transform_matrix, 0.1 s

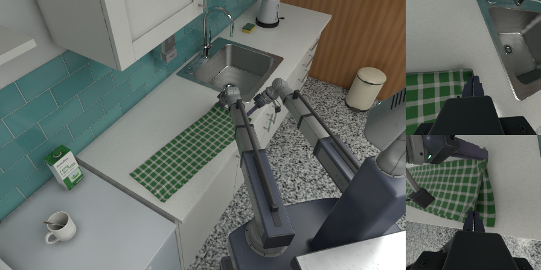R 706 22 48, 7 60 -80, 63 -65 -43, 2. L 826 126 47, 60 3 -80, 50 -80 34, 3. Camera -328 482 1123, 66 -15 -74, -22 -98 0
right matrix: 0.776 0.627 0.072 0.706 0.467 -0.648 0.602 0.022 0.424 -0.433 -0.796 0.048; gripper: 0.002
left matrix: 0.626 0.499 0.599 0.826 0.605 -0.796 0.032 0.126 0.493 0.342 -0.800 0.047; gripper: 0.003

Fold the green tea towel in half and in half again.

right matrix: 0.798 0.603 -0.020 0.701 0.447 -0.569 0.690 0.028 0.404 -0.559 -0.724 0.065; gripper: 0.000
left matrix: 0.609 0.415 0.676 0.821 0.643 -0.757 -0.115 0.135 0.464 0.504 -0.728 0.063; gripper: 0.000
